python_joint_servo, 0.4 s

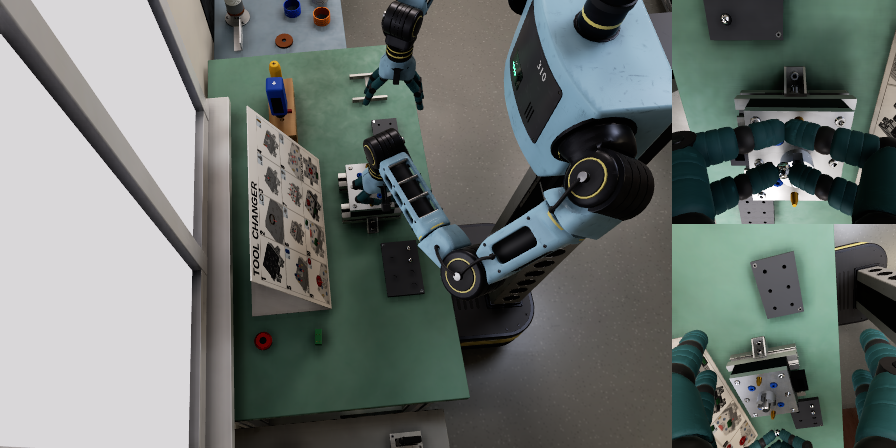R joints 10 74 -43 136 58 -73 -113, 301 -235 1030, 3 13 -99, -98 20 0, 112, tips 19 -66 131, 19 66 131, -19 66 131, -19 -66 131. L joints 33 14 -70 94 -144 93 68, 360 2 958, 0 0 -100, 100 0 0, 0, tips 19 6 108, 19 -6 108, -19 -11 109, -19 11 109. Torso joints 918. Base. Camera 482 577 2106, -1 -41 -91, -100 8 -2
right.servo_j([0.171, 1.300, -0.748, 2.366, 1.018, -1.265, -1.976])
right.gripper.move(0.112)
right.move_thumb(0.019, -0.066, 0.131)
right.move_index(0.019, 0.066, 0.131)
right.move_middle(-0.019, 0.066, 0.131)
right.move_ring(-0.019, -0.066, 0.131)
left.servo_j([0.583, 0.252, -1.216, 1.648, -2.512, 1.629, 1.189])
left.gripper.move(0.000)
left.move_thumb(0.019, 0.006, 0.108)
left.move_index(0.019, -0.006, 0.108)
left.move_middle(-0.019, -0.011, 0.109)
left.move_ring(-0.019, 0.011, 0.109)
torso.move(0.918)
base.move(0.000, 0.000, 0.000)

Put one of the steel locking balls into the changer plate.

right.move_thumb(0.019, -0.067, 0.131)
left.servo_j([0.615, 0.151, -1.227, 1.530, -2.518, 1.613, 1.184])
left.move_thumb(0.019, 0.005, 0.107)
left.move_index(0.019, -0.004, 0.106)
left.move_middle(-0.019, -0.006, 0.106)
left.move_ring(-0.019, 0.006, 0.106)
